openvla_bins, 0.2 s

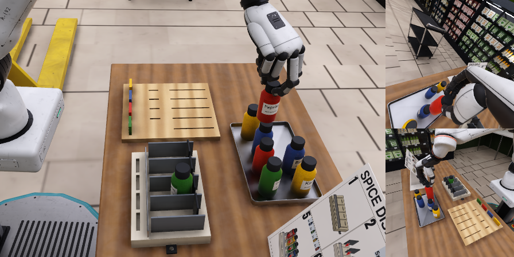R 199 -113 991, -4 75 66, 63 53 -57, 25, tips 22 42 176, 34 89 178, 8 88 178, -14 60 80, -31 60 72. Base. Camera 1644, 6 -76 -65

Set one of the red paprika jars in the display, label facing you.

115 131 125 126 149 146 19 128 128 128 128 128 128 128 128 128 128 128 128 128 128 128 128 128 128
